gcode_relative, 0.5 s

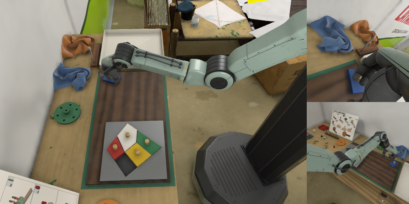R 665 -409 89, 0 0 -100, 28 -96 0, 43, tips 20 25 148, 31 87 150, 8 87 150, -13 48 79. Camera 695 332 876, -17 -57 -80, -96 29 0

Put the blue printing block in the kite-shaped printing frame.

G91 G1 X2.9 Y-62.6 Z-15.9 A0.1 B0.4 C2.2 S42.8
